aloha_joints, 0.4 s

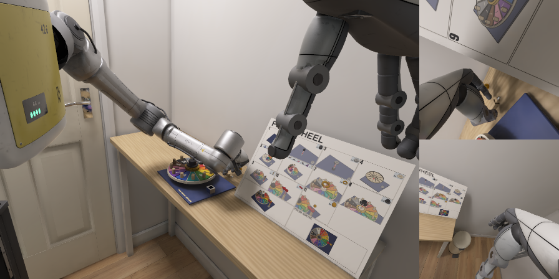R joints 46 83 -12 118 -101 91 -138, 514 -334 438, 0 0 -100, 100 0 0, 104, tips 9 -10 133, 25 112 135, 7 113 135, -11 113 131. L joints 31 34 -52 90 0 -103 64, 605 341 24, -26 49 -83, -88 -48 0, 14, tips 15 -29 134, 16 -72 136, 7 -47 81, -11 -44 72. Torso joints 822. Base. Camera 359 -525 519, 17 91 -38, 99 -16 5
[0.533, 0.585, -0.915, 1.568, 0.004, -1.806, 1.118, 0.14, 0.015, -0.029, 0.134, 0.016, -0.072, 0.136, 0.007, -0.047, 0.081, -0.011, -0.044, 0.072, 0.795, 1.450, -0.208, 2.062, -1.767, 1.582, -2.407, 1.00, 0.009, -0.010, 0.133, 0.025, 0.112, 0.135, 0.007, 0.113, 0.135, -0.011, 0.113, 0.131, 0.822, 0.000, 0.000, 0.000]

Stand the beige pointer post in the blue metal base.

[0.528, 0.579, -0.922, 1.546, -0.002, -1.786, 1.125, 0.03, 0.017, -0.035, 0.134, 0.017, -0.062, 0.136, 0.007, -0.047, 0.081, -0.011, -0.044, 0.072, 0.796, 1.450, -0.208, 2.062, -1.767, 1.583, -2.407, 1.00, 0.009, -0.010, 0.133, 0.025, 0.112, 0.135, 0.007, 0.113, 0.135, -0.011, 0.113, 0.131, 0.822, 0.000, 0.000, 0.000]
